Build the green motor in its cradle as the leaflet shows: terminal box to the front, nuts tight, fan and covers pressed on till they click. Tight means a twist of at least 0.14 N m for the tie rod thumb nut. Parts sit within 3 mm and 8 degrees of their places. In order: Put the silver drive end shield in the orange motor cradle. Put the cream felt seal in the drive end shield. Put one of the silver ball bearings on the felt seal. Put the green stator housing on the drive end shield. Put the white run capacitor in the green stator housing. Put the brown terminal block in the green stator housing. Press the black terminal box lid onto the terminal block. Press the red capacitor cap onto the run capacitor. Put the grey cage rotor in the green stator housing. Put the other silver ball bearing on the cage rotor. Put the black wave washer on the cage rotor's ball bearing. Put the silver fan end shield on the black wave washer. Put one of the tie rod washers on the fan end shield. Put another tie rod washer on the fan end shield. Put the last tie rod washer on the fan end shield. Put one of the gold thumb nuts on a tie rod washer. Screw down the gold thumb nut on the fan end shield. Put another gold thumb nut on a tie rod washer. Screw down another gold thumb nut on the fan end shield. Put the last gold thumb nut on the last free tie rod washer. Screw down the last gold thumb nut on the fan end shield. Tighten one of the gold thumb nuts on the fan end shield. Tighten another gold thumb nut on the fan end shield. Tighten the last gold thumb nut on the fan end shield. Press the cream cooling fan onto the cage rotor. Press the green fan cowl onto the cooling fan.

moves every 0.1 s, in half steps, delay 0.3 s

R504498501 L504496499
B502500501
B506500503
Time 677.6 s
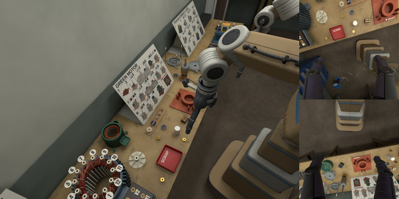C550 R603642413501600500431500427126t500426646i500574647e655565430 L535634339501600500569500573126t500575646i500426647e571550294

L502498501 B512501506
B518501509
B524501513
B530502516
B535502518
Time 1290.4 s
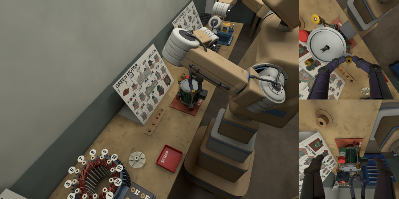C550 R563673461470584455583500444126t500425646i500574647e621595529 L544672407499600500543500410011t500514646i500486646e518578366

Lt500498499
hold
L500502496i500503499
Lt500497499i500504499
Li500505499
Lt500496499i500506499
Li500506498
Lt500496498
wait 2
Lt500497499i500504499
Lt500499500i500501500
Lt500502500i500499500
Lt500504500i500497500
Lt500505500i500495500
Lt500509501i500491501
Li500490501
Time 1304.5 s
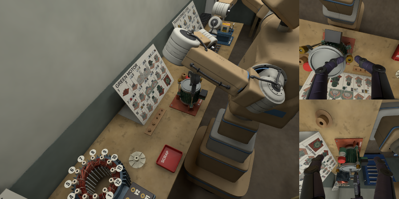C550 R563673461470584455583500444126t500425646i500574647e621595529 L543674407499600500493500400026t500522646i500480646e518579367

L502500496500476500500
L500502496
Li500498501
Li500497501
hold
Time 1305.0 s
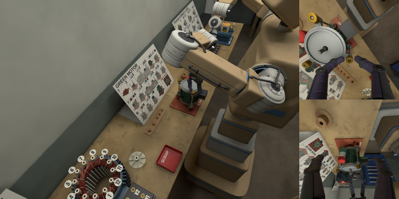C550 R563673461470584455583500444126t500425646i500574647e621595529 L544674407499600500543500410025t500522646i500480646e518580367

Li500496501
Lt500494500i500503501
Li500504501
Lt500494499i500504500
Lt500497500i500506500
Lt500499500i500506500
Lt500498499i500503499
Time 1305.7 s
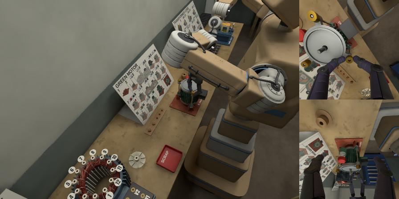C550 R563673461470584455583499444126t500425646i500574647e621595529 L543675407499600500543500410015t500517646i500485647e517581367

Lt500494497i500507496
Lt500490496i500511494
Li500513494
hold
Li500512495
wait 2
L502496498500514500500
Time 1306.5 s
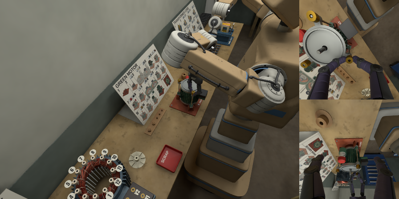C550 R563673461470584455583500444126t500425646i500574647e621595529 L543675407499600499543500410013t500516646i500486646e517581367

L502498498500530500500
L502498496500554500500
L502498496502572500500
L500496498500582500500e502490498
L500496498500586500500e506488502
L502498498500586500500
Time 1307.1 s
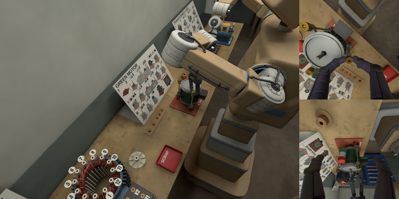C550 R563673461470584455583499444126t500425646i500574647e621595529 L543675407499600500509500400012t500515646i500486646e517580367

L502498498500584500500
L502496498500584500500
L502496496500584500500
L502496496500586500500e506490500
L502496498500586500500e506488500
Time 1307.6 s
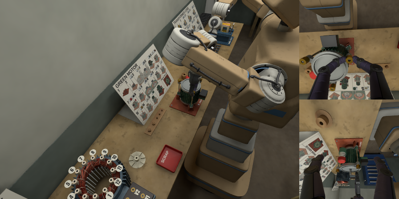C550 R563673461470584455583499444126t500425646i500574647e621595529 L543675407500600500438500422012t500515646i500486646e519578367

L502496498502586502500e506490500
L500496498502584500500e504492500
L500498498500586500500
L500498498500584500500
L502498498500586502500
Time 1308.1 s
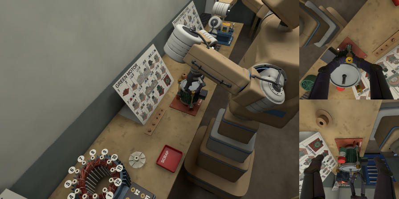C550 R563673461470584455583500444126t500425646i500574647e621595529 L543675407500600501401500487012t500515646i500486646e520576367

L500496498500584502500
L500498498500586500500
L500498498500586500500e506490500
L500498498500586500500e508488500
L500496498500586500500e506490500
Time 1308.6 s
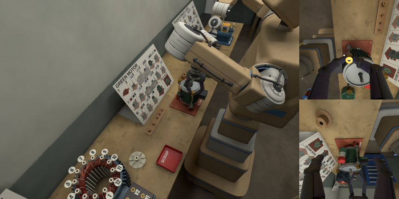C550 R563673461470584455583499444126t500425646i500574647e621595529 L543675408500600501419500559012t500514645i500486646e521575368

L500496498500584500500e504494500
L500498498502584500500e504494502
L500498498502584500500
L500496498502586500500
L500496498500584502500
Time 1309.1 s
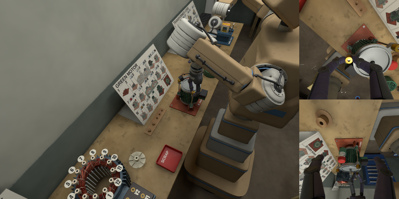C550 R563673461470584455583500444126t500425646i500574647e621595529 L543675408501600500476500597012t500514645i500486646e522572368

L500498498500584502500
L500496498500584500500
L502496498500584500500e508490500
L502496498500584500500e510488502
L502496498500584500500e508490502
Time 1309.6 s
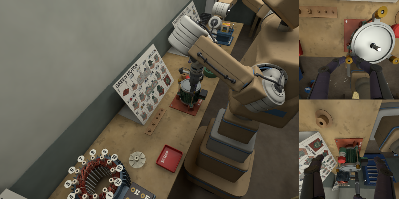C550 R563673461470584455583499444126t500425646i500574647e621595529 L543675408501600500557500582012t500514645i500486646e524571368

L500498498502584500500e504494500
L500498498502586500500
L500496498500586500500
L502496498500586500500
L502496498500586500500
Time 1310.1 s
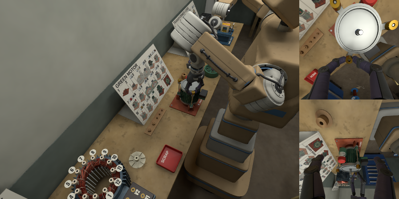C550 R563673461470584455583500444126t500425646i500574647e621595529 L544675408500600500598500521012t500515645i500486646e526568369

L502496498500582500500
L502496500500564500500e508492504
L502496500500544500500
L502496498500522500500
L500496498502508500500
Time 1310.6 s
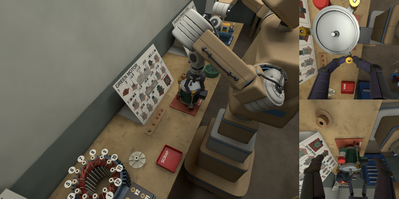C550 R563673461470584455583499444126t500425646i500574647e621595529 L544675407500600499588500452012t500515646i500486646e527567370

hold
hold
Lt500494498i500509497
Lt500498499i500503499
Lt500501500i500499500
